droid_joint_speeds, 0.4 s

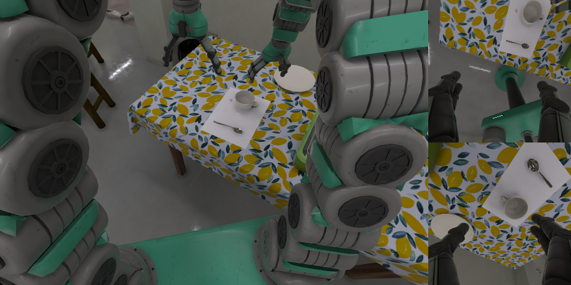R joints 18 8 -6 23 18 17 -113, 622 -325 200, 18 2 -98, -1 100 1, 107, tips 0 -63 146, 12 62 147, -12 62 147. L joints -24 8 -3 16 5 31 89, 531 -45 351, 0 0 -100, -46 -89 0, 126, tips 0 75 145, 12 -74 147, -12 -74 147. Camera 19 -13 731, 54 -10 -84, -18 -98 0

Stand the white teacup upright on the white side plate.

[-0.31, 0.07, 0.09, 0.07, -0.02, -0.20, -0.20, 0.14, 0.000, 0.000, 0.000, 0.000, 0.000, 0.000, 0.000, 0.000, 0.000, 0.00, 0.00, 0.00, 0.00, 0.00, 0.00, 0.00, 0.00, 0.000, 0.000, 0.000, 0.000, 0.000, 0.000, 0.000, 0.000, 0.000]
